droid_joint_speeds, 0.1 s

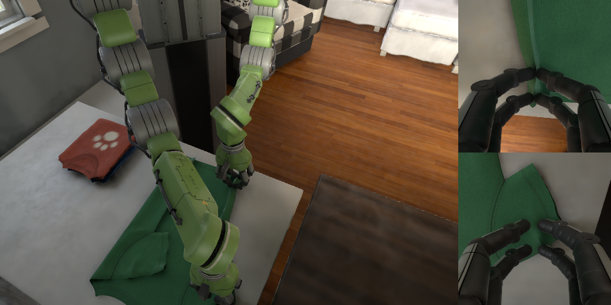R joints -9 34 24 40 138 121 100, 638 -112 792, 0 0 -100, 68 73 0, 7, tips 18 -12 146, 18 11 146, -18 11 146, -18 -11 146. L joints -34 -36 71 71 127 134 -150, 367 27 782, 3 5 -100, -68 -74 -6, 0, tips 18 8 144, 18 -7 143, -18 -8 144, -18 8 143. Torso joints 650. Base. Camera 828 -142 1490, -61 20 -76, 31 95 0

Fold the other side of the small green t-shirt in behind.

[0.00, 0.00, -0.07, 0.00, 0.05, -0.09, 0.06, 0.74, 0.000, -0.031, -0.002, 0.000, 0.032, -0.001, 0.000, 0.035, -0.001, 0.000, -0.032, -0.001, 0.00, 0.00, 0.00, 0.00, 0.00, 0.00, 0.00, 1.00, 0.000, 0.000, 0.000, 0.000, 0.000, 0.000, 0.000, 0.000, 0.000, 0.000, 0.000, 0.000, 0.000, 0.000, 0.000, 0.00]
